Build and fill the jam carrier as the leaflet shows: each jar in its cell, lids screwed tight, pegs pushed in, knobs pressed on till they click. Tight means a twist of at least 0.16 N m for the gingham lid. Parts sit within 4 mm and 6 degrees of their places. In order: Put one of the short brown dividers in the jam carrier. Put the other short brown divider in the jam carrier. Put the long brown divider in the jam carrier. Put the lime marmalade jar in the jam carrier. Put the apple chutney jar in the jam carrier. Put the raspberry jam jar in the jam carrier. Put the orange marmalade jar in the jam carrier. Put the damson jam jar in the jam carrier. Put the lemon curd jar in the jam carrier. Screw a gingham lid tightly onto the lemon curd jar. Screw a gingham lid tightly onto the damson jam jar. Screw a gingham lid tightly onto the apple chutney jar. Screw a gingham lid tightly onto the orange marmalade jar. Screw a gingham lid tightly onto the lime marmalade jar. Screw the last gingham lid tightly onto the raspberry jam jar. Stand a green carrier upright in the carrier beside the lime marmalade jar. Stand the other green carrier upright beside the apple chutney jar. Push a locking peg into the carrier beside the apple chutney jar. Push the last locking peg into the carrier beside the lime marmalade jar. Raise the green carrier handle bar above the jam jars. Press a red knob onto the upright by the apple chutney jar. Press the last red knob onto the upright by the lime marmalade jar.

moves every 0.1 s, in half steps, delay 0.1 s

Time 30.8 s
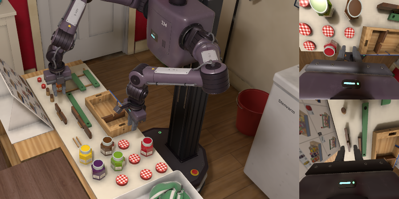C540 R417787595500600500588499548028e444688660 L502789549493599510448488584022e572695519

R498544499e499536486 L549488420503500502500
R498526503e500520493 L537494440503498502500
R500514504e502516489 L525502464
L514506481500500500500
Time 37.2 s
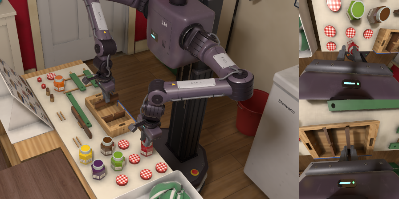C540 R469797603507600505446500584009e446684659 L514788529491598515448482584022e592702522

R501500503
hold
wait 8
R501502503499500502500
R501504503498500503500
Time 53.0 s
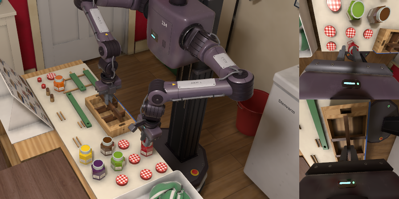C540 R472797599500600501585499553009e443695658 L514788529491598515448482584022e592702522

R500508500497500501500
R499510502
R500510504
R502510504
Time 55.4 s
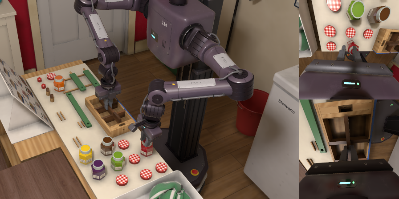C540 R472804599500600500585500553009e443700657 L514788529491598515448482584022e592702522

R503468502
R502476501500500500500
R501486503
hold
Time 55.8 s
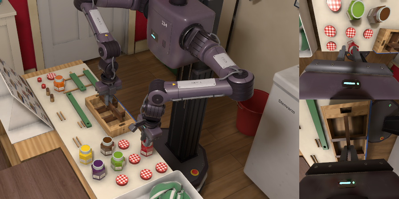C540 R472798599500600500585500553009e443696659 L514788529490598515448482584022e592702522

hold
R501498503
hold
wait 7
R501496503505500503500
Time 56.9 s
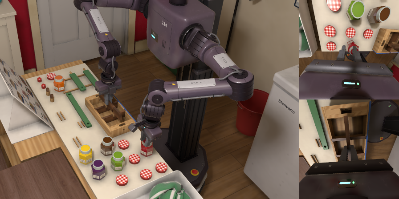C540 R472797599500600500585500553009e443696659 L514788529491598515448482584022e592702522

R502492504510500506500
R502496501509500505500
R501504503505500503500
hold
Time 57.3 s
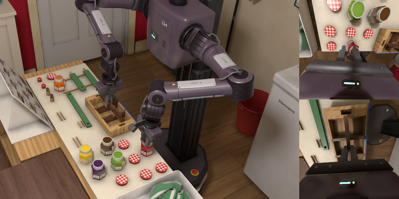C540 R472797599497600506585499553009e445695655 L514788529491598515448482584022e592702522

hold
hold
hold
R502498501
hold
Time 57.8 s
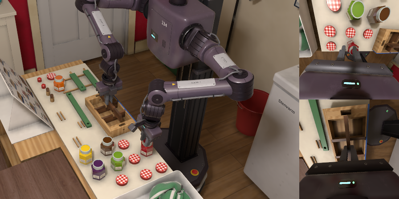C540 R472797599497600507585499553009e445696654 L514788529491598515448482584022e592702522

hold
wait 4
R501500503
R499502502
R499504502
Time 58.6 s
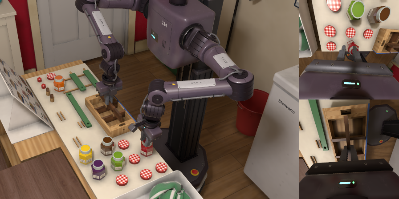C540 R472797599496600507585499553009e445696654 L514788529491598515448482584022e592702522

R501508503
R502510504
R502510504
R501510503
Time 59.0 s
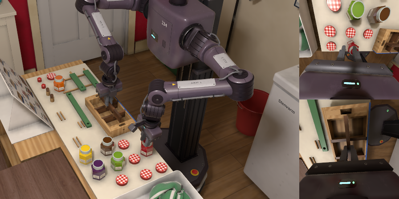C540 R472799599497600507585499553009e445697653 L514788529491598515448482584022e592702522

R501510503
R501510503
R501508503
R501508503
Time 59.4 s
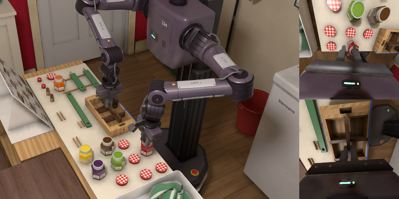C540 R472802599497600507585499553009e445698653 L514788529491598515448482584022e592702522

R501510503
R501510503
R501510503
R501510503
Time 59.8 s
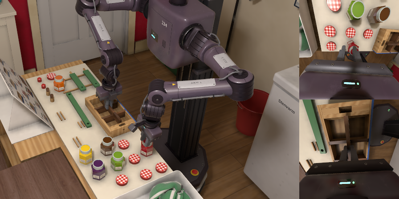C540 R472804599497600507585499553009e445700653 L514788529491598515448482584022e592702522

R501514503e504502493
R499500502500500500500e502500497
R499488502e499500502
hold
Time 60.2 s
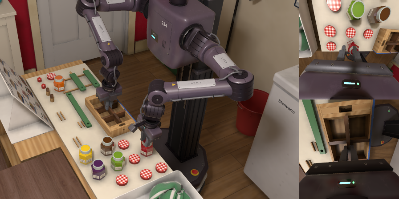C540 R472804598496600507585499553009e446700652 L514788529491598515448482583022e592702522

hold
hold
hold
R501496503498500499500
R501486503
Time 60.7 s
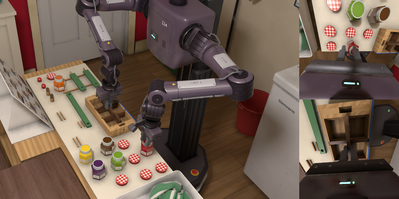C540 R472804599496600507585499553009e446700652 L514788529491598515448482584022e592702522

R501476503
R501472503
R501472503
R501480503
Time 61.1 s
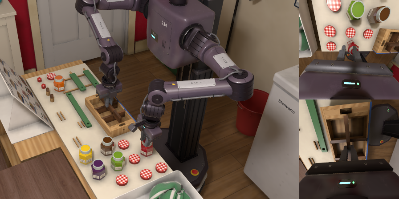C540 R472800599497600507585499553009e445698654 L514788529491598515448482584022e592702522

R501488503
hold
hold
hold
